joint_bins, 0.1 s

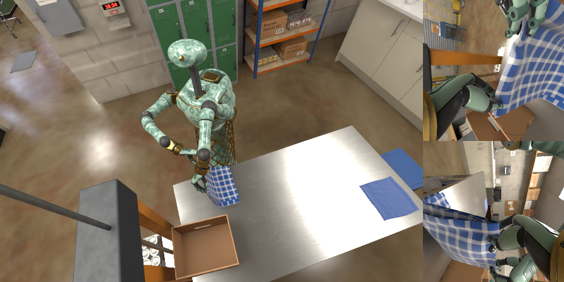R joints 101 9 87 80 -41 -32 -89, 397 166 221, 42 57 -71, -61 75 25, 0, tips 15 46 101, 18 58 105, 4 31 101. L joints 148 -8 -23 83 36 -43 -98, 489 257 222, 17 54 -82, -59 73 35, 0, tips 13 -32 105, 16 -46 104, 2 -42 107. Torso joints 744. Camera 722 527 1122, -44 -34 -83, -46 88 -11

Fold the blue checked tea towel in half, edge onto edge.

142 119 125 125 128 129 139 0 128 128 128 128 128 128 128 128 128 131 128 121 121 119 114 130 0 128 128 128 128 128 128 128 128 128 128
